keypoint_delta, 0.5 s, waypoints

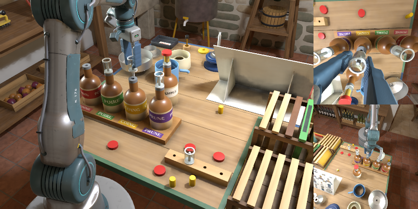R -129 548 991, 0 100 0, -67 0 74, 35. Base. Camera 829, -3 61 79, 100 4 0

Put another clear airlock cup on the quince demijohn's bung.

R497523497492500506505500492 B500500500
